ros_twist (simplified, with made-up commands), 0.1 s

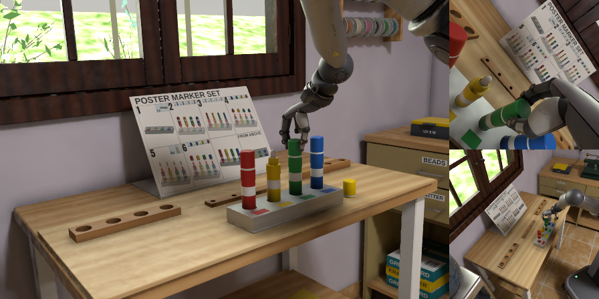R 288 -445 161, 2 0 -100, 60 -80 2, 22, tips 14 21 104, 19 57 105, 5 55 105, -8 36 47. Base. Camera 457 523 365, -1 -98 -21, -100 2 -4

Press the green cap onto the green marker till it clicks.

twist: {linear: {x: 0.000, y: 0.000, z: -0.010}, angular: {x: 0.00, y: 0.00, z: 0.00}}
gripper: {position: 0.007}
thumb: {thumb_x: 0.000, thumb_y: 0.000, thumb_z: 0.000}
index: {index_x: 0.000, index_y: 0.000, index_z: 0.000}
middle: {middle_x: 0.000, middle_y: 0.000, middle_z: 0.000}
ring: {ring_x: 0.000, ring_y: 0.000, ring_z: 0.000}
cmd_vel: {linear: {x: 0.000, y: 0.000}, angular: {z: 0.00}}
